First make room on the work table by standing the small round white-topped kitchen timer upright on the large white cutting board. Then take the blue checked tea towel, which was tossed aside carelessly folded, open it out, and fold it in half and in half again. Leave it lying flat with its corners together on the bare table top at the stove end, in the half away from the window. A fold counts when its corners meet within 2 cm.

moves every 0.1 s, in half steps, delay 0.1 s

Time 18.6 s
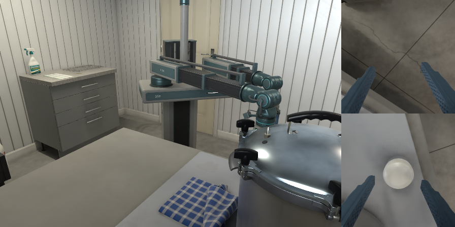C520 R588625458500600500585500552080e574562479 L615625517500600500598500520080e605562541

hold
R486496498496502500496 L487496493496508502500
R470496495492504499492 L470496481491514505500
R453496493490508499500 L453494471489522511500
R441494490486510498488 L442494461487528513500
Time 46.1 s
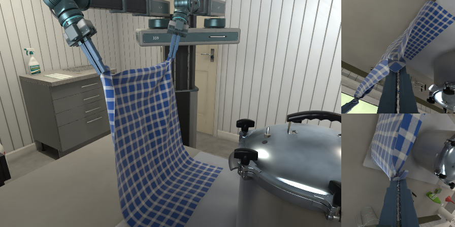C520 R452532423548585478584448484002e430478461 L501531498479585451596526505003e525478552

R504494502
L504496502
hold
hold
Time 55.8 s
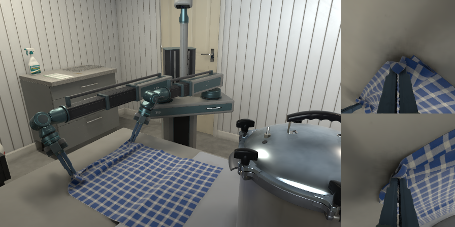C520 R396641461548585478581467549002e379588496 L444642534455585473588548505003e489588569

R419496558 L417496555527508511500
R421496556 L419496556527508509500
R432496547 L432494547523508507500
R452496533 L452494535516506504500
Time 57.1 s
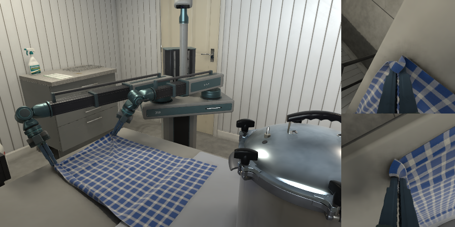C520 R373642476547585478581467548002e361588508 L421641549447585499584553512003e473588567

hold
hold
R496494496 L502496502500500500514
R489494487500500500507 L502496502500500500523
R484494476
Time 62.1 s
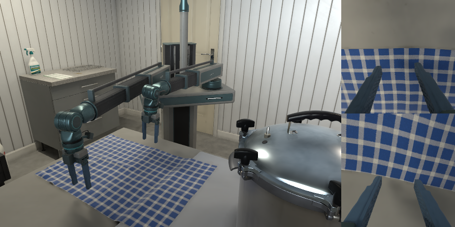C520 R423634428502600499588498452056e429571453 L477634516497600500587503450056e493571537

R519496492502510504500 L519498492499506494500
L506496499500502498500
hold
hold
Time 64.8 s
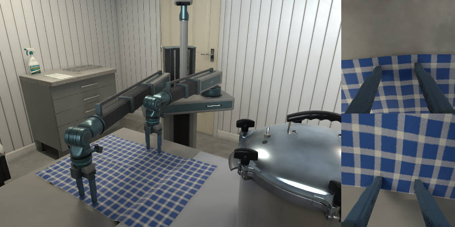C520 R425647427500600500585500448056e431584452 L478647515500600500585500448056e493584536

hold
hold
R502498500 L502498502
L502500502
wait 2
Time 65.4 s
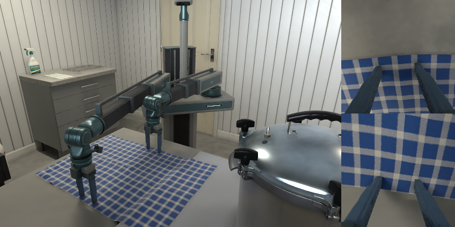C520 R425647427500600500585500448056e431584452 L478647515500600500585500448056e493584536

R502498502500500500489 L500498502498500500490
R502498504500500500490 L502498504498500500490
R502498504500500500490 L502498504500500500490
R504498504502500500490
R504498504502500500490 L504498502
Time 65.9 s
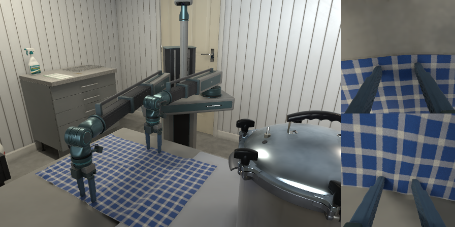C520 R425647428500600500585500448045e432584452 L479647515500600500585500448047e493584536

R504498504500500500490 L504498504500500500490
R504498504500500500490 L504498504500500500490
R502498504500500500490 L502498504500500500490
R504498504502500500490
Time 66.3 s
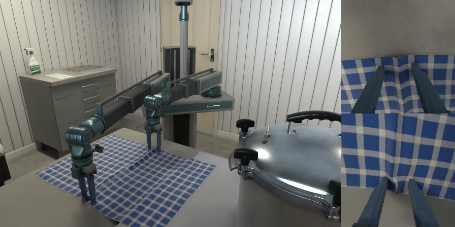C520 R425647428500600500585500448026e432584453 L479647516500600500585500448037e493584537

R504498504502500500490 L502498502500500500490
R504498504500500500490 L502498502500500500490
R502498504500500500491 L502498502500500500490
R502498502500500500491 L502498502500500500490
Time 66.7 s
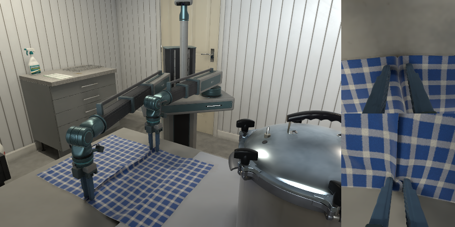C520 R426647429500600500585500448008e432584453 L479647516500600500585500448017e493584537

L500498500500500500491
L500498500500500500492
L500498500500500500495
hold
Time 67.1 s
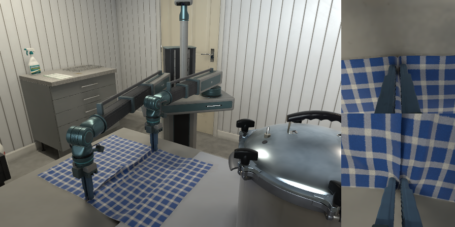C520 R426647429500600500585500448008e432584453 L479647516500600500585500448008e493584537

hold
hold
hold
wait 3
R500494502 L502494502
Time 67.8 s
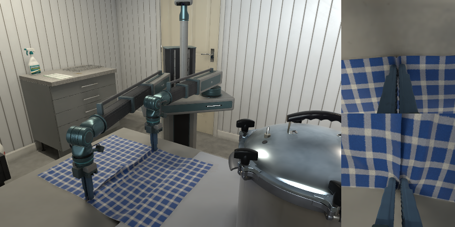C520 R426647429500600500585500448008e432584453 L479647516500600500585500448002e493584537

R500482502e498484498 L502482502e502484502
R500470502500500500495e498474498 L502470502e500474500
R502468502e498474498 L502470502e500474500
R502480502e498484498 L502482502e500484500
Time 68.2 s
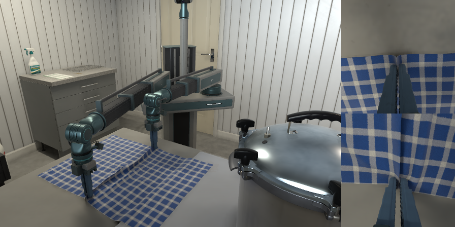C520 R426643429500600500585500448006e432580453 L479642516500600500585500448002e493580537

hold
hold
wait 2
R502494500500500500516
R500494500500500500535
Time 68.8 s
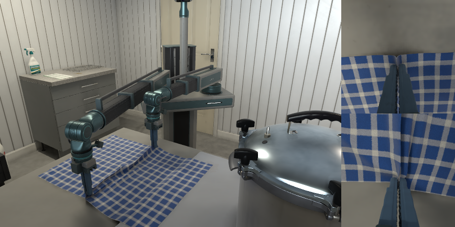C520 R426642429500600500585500448002e432579453 L479642516500600500585500448002e493579537

R500494500
R500494500500500500540
R500494498500500500540
R500494500500500500532
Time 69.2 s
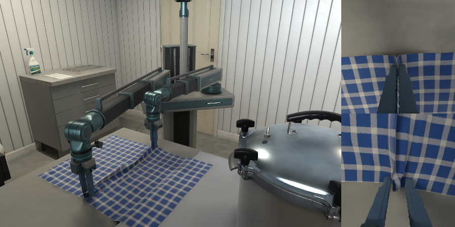C520 R425642428500600500585500448038e432579453 L479642516500600500585500448002e493579537

R500494500
hold
hold
hold
R504494504500508500493 L500496502489500507500
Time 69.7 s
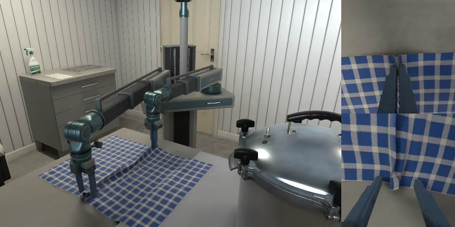C520 R425642428500600500585500448056e432579452 L479642516500600500585500448002e493579537

R506494505500516500490 L500494502479500512500
R508494505500518502500 L502490502476500514500
R506494503500516502500 L502488500478500514500
R504496502 L502490500487500509500
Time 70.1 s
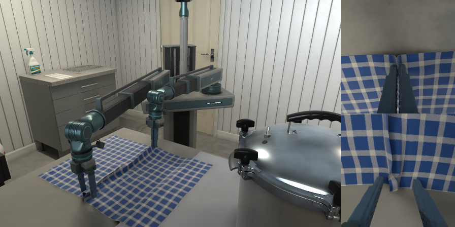C520 R426642428500600500579501439046e433579453 L479641516492599486585500448002e499579547

R502496502500502500500 L502494502496500504500
hold
hold
hold
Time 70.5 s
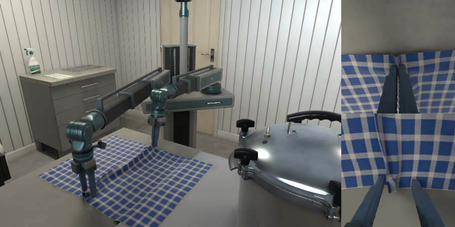C520 R426642428500600500578501437046e433579453 L479641516489598482585500448002e500579548

hold
R502500502 L502500502
R502510502e500516500 L502512502e500516500
R502520500e500526500 L502522502e500526500
R502520500e500526500 L500522502e500526500
R502510502e500514500 L500510502e500514500
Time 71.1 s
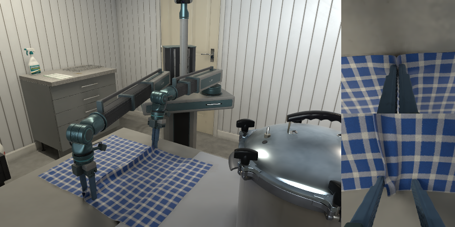C520 R426646428500600500578501437046e433583453 L479645516489598483585500448002e500583548

L502500502
R500496502
hold
hold
hold
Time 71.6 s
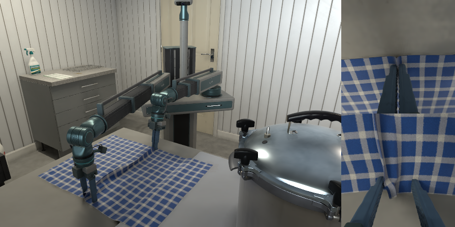C520 R427647428500600500578500437046e433584453 L479645516489598482585500448002e500584548

hold
R500498502
L500498502
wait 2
L502498500
hold
R500498502500500500490
R502498502
hold
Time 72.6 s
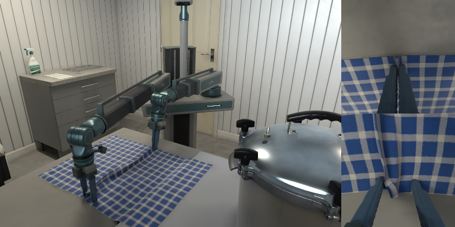C520 R427647428500600500578500437046e433584453 L479645516489598482585500448002e500584548

hold
hold
hold
R500498502500500500490
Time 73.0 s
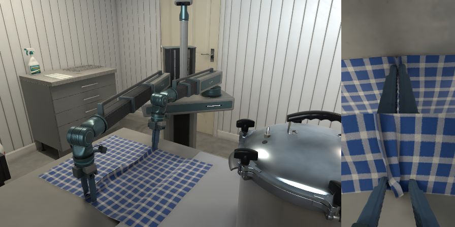C520 R427647428500600500578500437029e433584453 L479645516489598482585500448002e500584548

R502498504
hold
hold
R502498502502502500490
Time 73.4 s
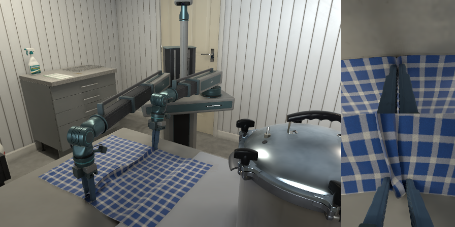C520 R427647429500600500578500437026e433584453 L479645516489598482585500448002e500584548

R502498502502500500490
R502498502
R502498502500500500500
R502498502500500500491
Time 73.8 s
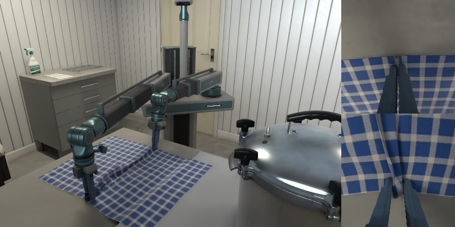C520 R427647429500600500577500437017e433584453 L479645516489598482585500448002e500584548

hold
R504498504
hold
R504498502500500500495
R504498502500500500495
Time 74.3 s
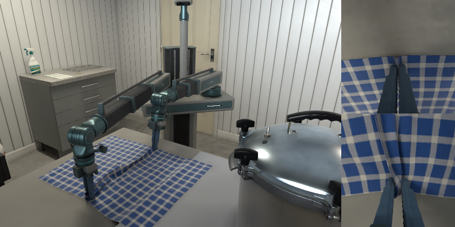C520 R427647429500600500578500437009e433584453 L479645516489598482585500448002e500584548

hold
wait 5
R504496502
R504486502e502490498 L500486500e500490502
R504470502e502474498 L500472500e500474502
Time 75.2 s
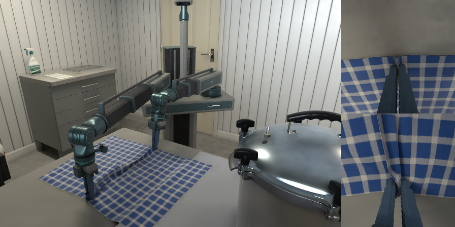C520 R427647429500600500577500437008e434583454 L479645516489598482585500448002e500583548

R502460502e500464496 L502460502e500464502
R502462502e500466498 L502462504e502466502
R502474502e500480498 L502476502e500480502
hold
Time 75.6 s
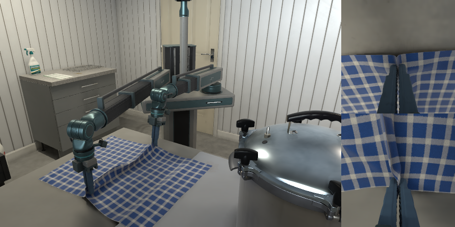C520 R427640429500600500578500437003e434576454 L479638516489598482585500448002e500576548

hold
hold
hold
hold
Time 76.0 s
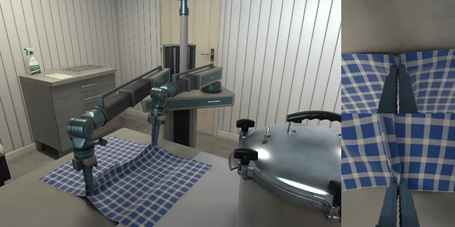C520 R427640429500600500578500437003e434577454 L479638516489598482585500448002e500577548

L502496502
R500488502e500494498 L502490502e500494502
R500480502e500484498 L500480502e500484502
R502468502e500474498 L500470502e500474502
R502460502e500464498 L502462502e500464502
R502450502e500460498 L502452502e502460502
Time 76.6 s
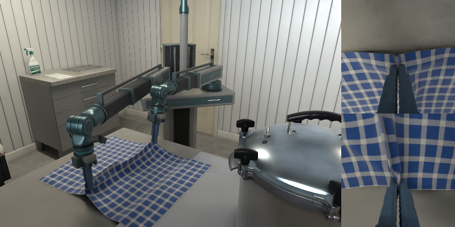C520 R427634429500600500578500437003e434571454 L479633516489598483585500448002e500571548

R500442502e500458498 L502444502e503458506
R500438502e500458498 L502440502e503458506
R502438500e500458498 L502440502e503458506
R502438500e500458498 L502442502e500458502
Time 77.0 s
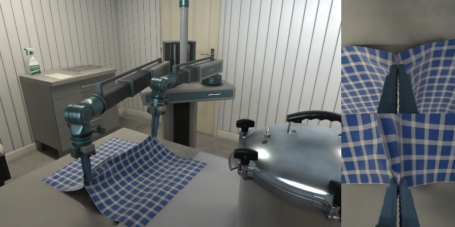C520 R427625429500600500578500437003e434561454 L479624516489598481585500448002e501561549

R502440502e500458498 L502442502e500458500
R502438502e500458500 L500440502e500458502
R502438502e500458498 L500442502e500458502
R502440502e500458498 L502442502e500458502
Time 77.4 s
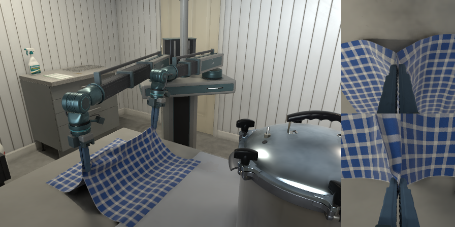C520 R427615429500600500578500437003e434551454 L479614516488598481585500448002e501551549

R502440502e500458498 L502442502e500458502
R502438502e500458498 L502440502e502458502
R500440502e500458498 L502442502e500458502
R500438502e500458498 L502442502e500458502
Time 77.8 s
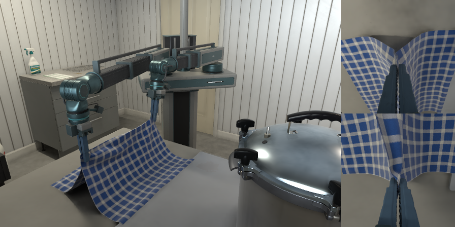C520 R427604429500600500578500437003e434541454 L479602516489598481585500448002e501541549

R502440502e500458498 L502442502e500458502
R502440502e500458498 L502442502e500458500
R502438502e500458498 L502440502e500458502
R502440502e500458498 L502442502e500458502
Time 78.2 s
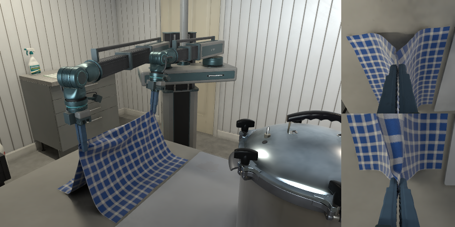C520 R427594429500600500578500437003e434531454 L479592516489598481585500448002e501531549

R502442502e500458498 L502444502e500458500
R502450502e500458498 L502452502e496458496
R502460502e500464498 L502462502e496464496
R502476502e500480498 L502478502e498480498
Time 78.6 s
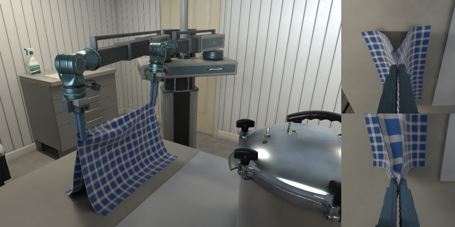C520 R427586429500600500577500437003e434522454 L479584516489598482585500448002e500522548

hold
hold
L502496502
hold
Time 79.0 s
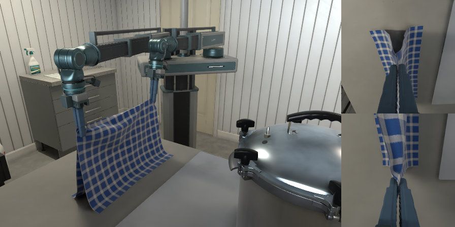C520 R427584429500600500578500437003e434521454 L479583516489598483585500448002e500521548

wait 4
R502494498496502496500 L509496491497502494500
R503494494491504491500 L519496478491504487500
R501492488483506486500 L528494467488506481500
R504488484480506482500 L535490460486508476500
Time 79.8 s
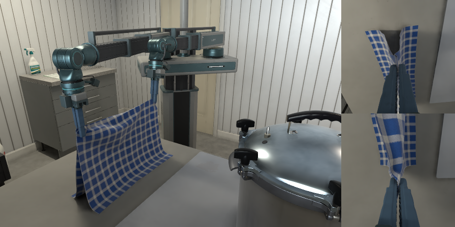C520 R427584427506600493575491435003e430521456 L483582511497597478583490445002e499521546

R504484484478506479500 L537488454487508474500
R504482482478508479500 L539484452485508472500
R504478482478508478500 L539480452485508472500
R506474483478506478500 L537476454485508472500
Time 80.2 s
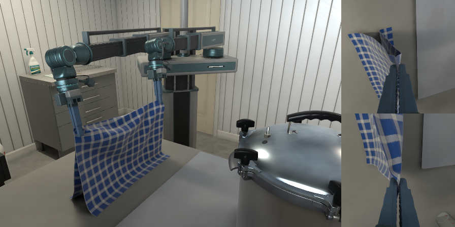C520 R428581423521595477568468434003e423521462 L491580500515593467575468443002e496521542

R504470482478506479500 L537472454485508472500
R504466482478508479500 L537468454485508472500
R504464484478508479500 L537466454485508472500
R502460484478508479500 L537462454485510472500
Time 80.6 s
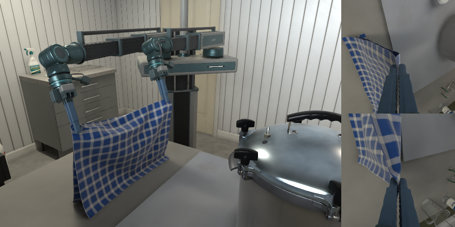C520 R428576419533587462560450437003e416521467 L498575490530586457564449443002e493521538

R504458482478506479500 L535460454485510472500
R504456482478506479500 L535458456485508474500
R501460488482506482500 L528464465488506479500
R501468492487504487500 L521472476492504485500
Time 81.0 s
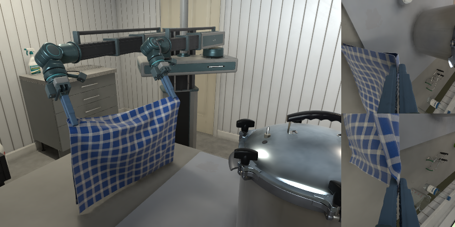C520 R429567415544572446546431444003e411521471 L506567479543572446547431445002e493521534

R502480496 L511482489495502491500
R502490500
R502494502498500500500
L502496502
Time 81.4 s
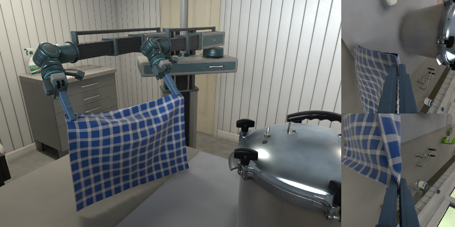C520 R429565414545570444544428446003e411521472 L507565477546569444544428446002e493521534

hold
hold
hold
L504496502
